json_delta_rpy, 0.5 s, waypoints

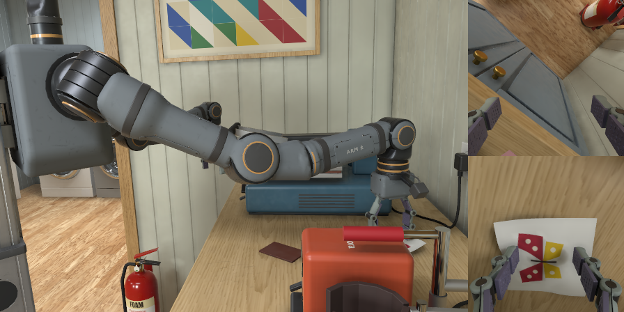R 613 -440 33, 0 0 -100, -91 42 0, 69. L 640 307 42, 0 0 -100, 0 100 0, 106. Camera -133 -893 400, 57 79 -21, 80 -59 -5

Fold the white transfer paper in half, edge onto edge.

{"right": {"position": {"x": -0.2, "y": 0.3, "z": -18.5}, "rotation": {"roll": 0.0, "pitch": 0.0, "yaw": -1.0}}, "left": {"position": {"x": 0.3, "y": 0.1, "z": -0.2}, "rotation": {"roll": 0.0, "pitch": -0.1, "yaw": 0.0}}}
